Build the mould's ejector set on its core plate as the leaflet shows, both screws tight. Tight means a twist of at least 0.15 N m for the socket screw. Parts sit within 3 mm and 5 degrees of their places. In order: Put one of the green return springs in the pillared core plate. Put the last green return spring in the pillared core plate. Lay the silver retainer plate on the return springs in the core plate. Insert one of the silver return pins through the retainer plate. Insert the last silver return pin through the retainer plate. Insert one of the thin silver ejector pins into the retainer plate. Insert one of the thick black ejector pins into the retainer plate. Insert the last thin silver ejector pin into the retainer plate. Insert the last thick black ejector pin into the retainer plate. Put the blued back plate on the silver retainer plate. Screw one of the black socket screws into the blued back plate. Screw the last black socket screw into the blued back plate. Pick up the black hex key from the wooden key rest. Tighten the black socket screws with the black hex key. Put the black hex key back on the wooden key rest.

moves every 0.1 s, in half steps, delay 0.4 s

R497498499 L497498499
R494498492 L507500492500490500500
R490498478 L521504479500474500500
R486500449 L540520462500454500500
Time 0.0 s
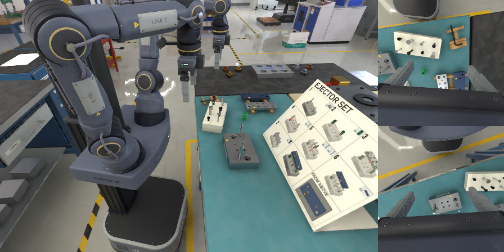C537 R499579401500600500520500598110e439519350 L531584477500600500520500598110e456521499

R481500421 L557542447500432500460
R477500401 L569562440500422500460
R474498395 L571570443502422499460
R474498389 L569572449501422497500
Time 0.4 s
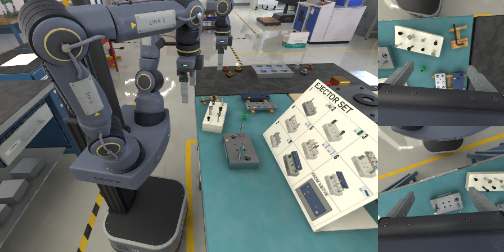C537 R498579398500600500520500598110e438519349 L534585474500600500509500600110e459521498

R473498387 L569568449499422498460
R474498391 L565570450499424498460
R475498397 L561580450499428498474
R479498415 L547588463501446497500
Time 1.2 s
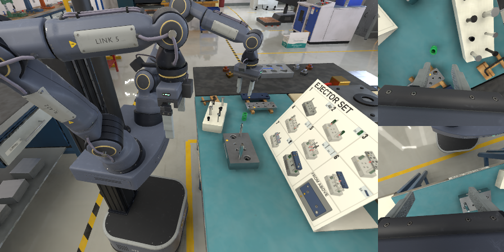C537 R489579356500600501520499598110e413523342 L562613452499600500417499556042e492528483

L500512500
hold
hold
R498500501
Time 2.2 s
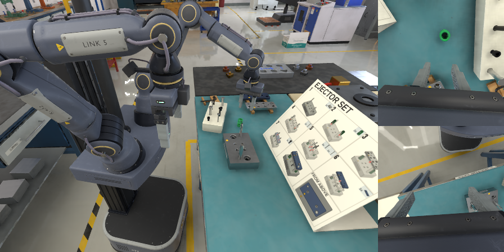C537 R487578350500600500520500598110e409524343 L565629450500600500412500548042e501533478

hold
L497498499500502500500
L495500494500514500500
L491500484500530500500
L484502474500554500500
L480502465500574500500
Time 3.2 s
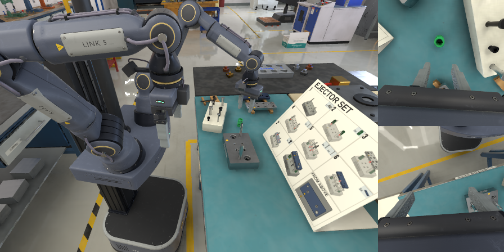C537 R487578350500600500520500598110e409524343 L562629446500600501429500571042e501533478

L485504482498546501500
L493506490500522500500
L497506497500508500500
hold
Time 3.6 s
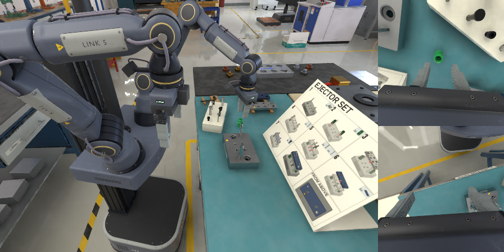C537 R487578350500600500520500598110e409524343 L558630439500600500482500598042e501533478

L498498501
hold
L498500501
L498506501
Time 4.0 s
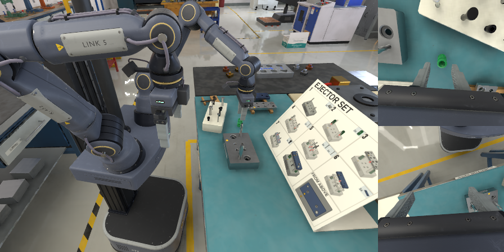C537 R487578350500600500520500598110e409524343 L557631437500600500498500600042e502534479

L499514503
L497526503
L497536503
L499532503
L501520502
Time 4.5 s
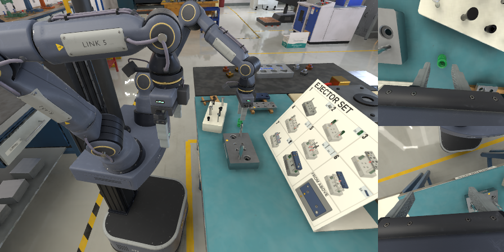C537 R487578350500600500520500598110e409524343 L557631437500600500498500600042e502534479

L500508500
L498502501
hold
L498498501500500500460
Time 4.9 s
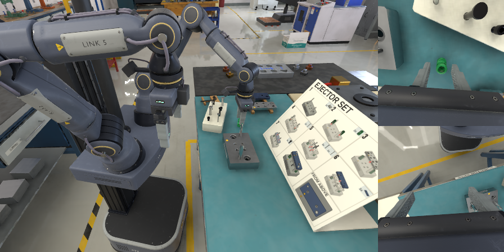C537 R487578350500600500520500598110e409524343 L557638437500600500498500600042e505536478

L498500501500500500460
L498500501500500500460
hold
L498498501
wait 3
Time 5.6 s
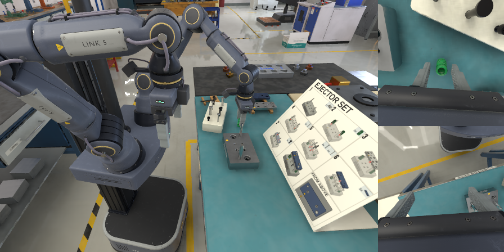C537 R487578350500600500520500598110e409524343 L557639437500600500498500600042e505537477

L498498501500500500466
hold
hold
hold
hold
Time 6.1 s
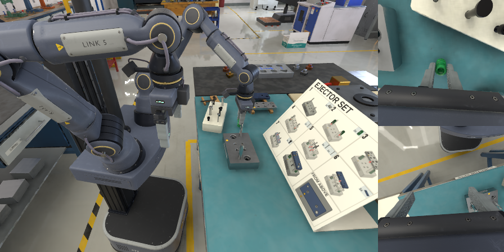C537 R487578350500600500520500598110e409524343 L557639437500600500498500600022e505537477

hold
L485480496
L470460492e473480512
L447436480e454466514
L431426470e445462510
L429438451e454468497
L441462437
L466486421
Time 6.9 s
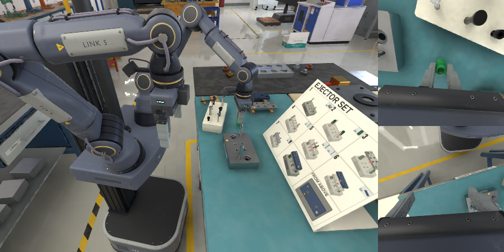C537 R487578350500600500520500598110e409524343 L554635436500600500498500600022e503535478

L492496411
L512504415
L522508433
L517516459
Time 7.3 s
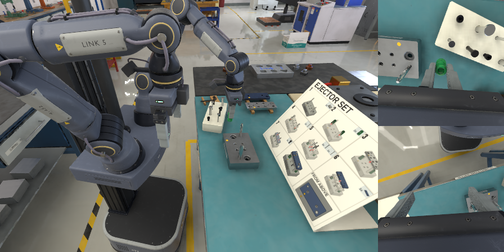C537 R487578350500600500520500598110e409524343 L541624427500600500498500600022e494528478

L506520484
L499514498
hold
hold
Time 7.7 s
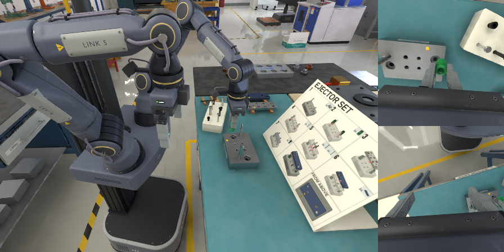C537 R487578350500600500520500598110e409524343 L542624410499600500498500600022e500532467

hold
L496502502
L496506502
L496512502
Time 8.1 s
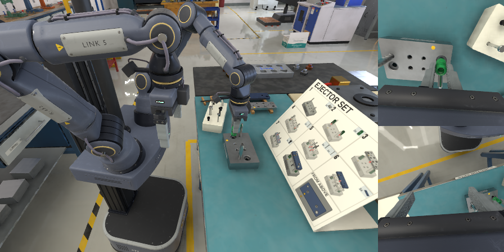C537 R487578350500600500520500598110e409524343 L543627408500600500498500600022e502533465

L496516502
L496516502
L497512499
hold
L497504499500500500500
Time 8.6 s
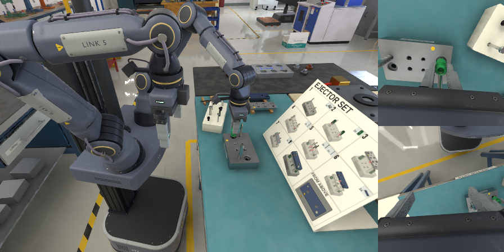C537 R487578350500600500520500598110e409524343 L543629408500600500498500600022e502534465

hold
L496498500
L496498500498500501515
L496498500498500501511
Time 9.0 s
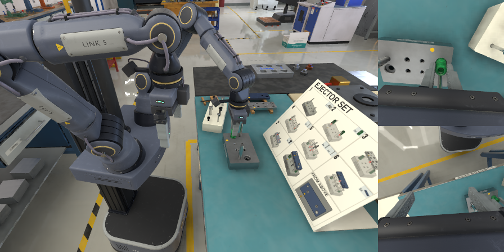C537 R487578350500600500520500598110e409524343 L543631408500600500497500600022e503534464

hold
L498498501500500500500
L499494503
L499480503
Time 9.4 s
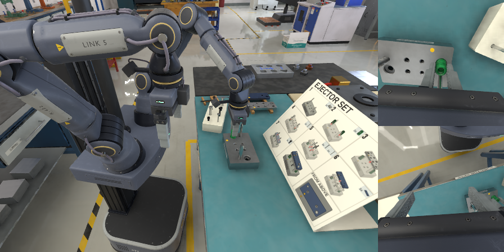C537 R487578350500600500520500598110e409524343 L543631408500600500497500600022e503534464

L500462504
L505436506
L513418514500500500509
L536432530500498500500
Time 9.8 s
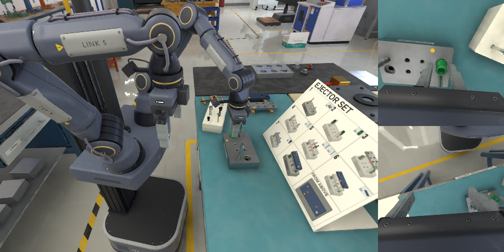C537 R487578350500600500520500598110e409524343 L543631408500600500497500600033e503534464

L557460549
L577486562500496500500
L584498567500496500500
L588502572500496500500
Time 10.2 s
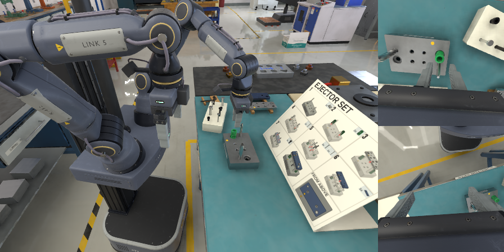C537 R487578350500600500520500598110e409524343 L545617410500600500497500600033e499531467

L589500574500496500500
L591498575502496499500
L592496577502496499500
L588494577500496500500
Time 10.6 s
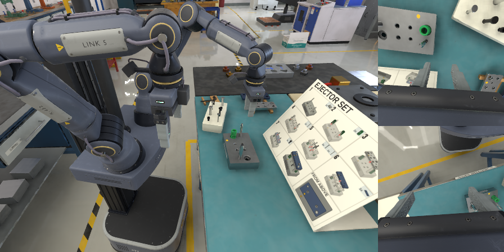C537 R487578350500600500520500598110e409524343 L561615422500600500495500600042e502534471

L585496576499494498500
L580512569
L569528561502496499500
L542536538
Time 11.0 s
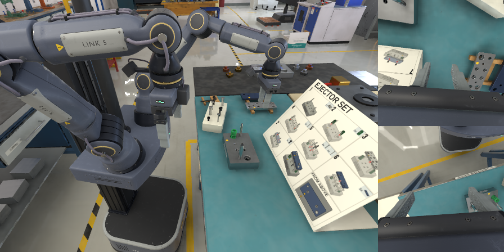C537 R487578350500600500520500598110e409524343 L580614437499600500492500600042e510541473

L518532520
L503520507
L499508503499500498500
hold
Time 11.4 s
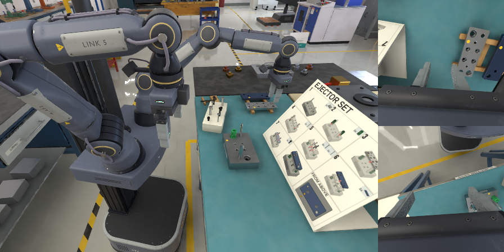C537 R487578350500600500520500598110e409524343 L595618451499600500489500599042e520552473

hold
hold
L496498502
L495498504 B500500498
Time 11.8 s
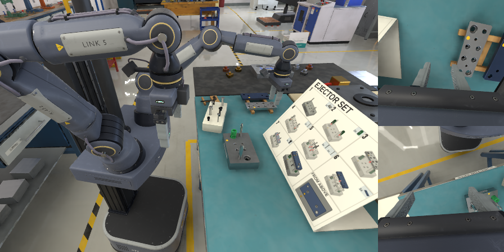C537 R487578350500600500520500598110e409524343 L597622452500600500489500599042e522555474

L497498508500498500500 B500500497
L496498511 B500500495
L496498515500498500500e500500513 B500500495
L494498516500498500500e499498516 B500500493
L494498520500496500500 B500500492
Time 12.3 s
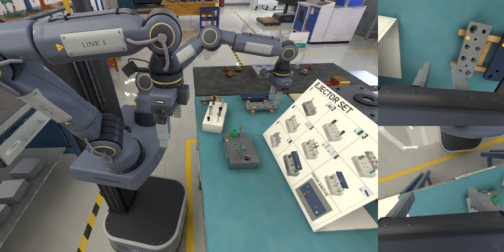C537 R487578350500600500521500598110e409524343 L597622452500600500489500599042e521555474

L494498520500496500500 B500501490
L494498525500496500500 B500501490
L493498527500496500500 B501500489
L492498530500494500500 B501500487
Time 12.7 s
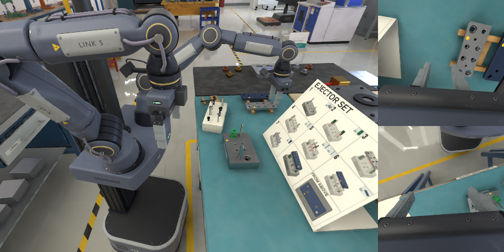C537 R486578349500600500522500598110e408524343 L597622452500600500489500599042e522554475

L492498530500494500500 B500500486
L492498535500494500500 B500501485
L490498540500494500500 B500501484
L491500539500494500500 B500501483
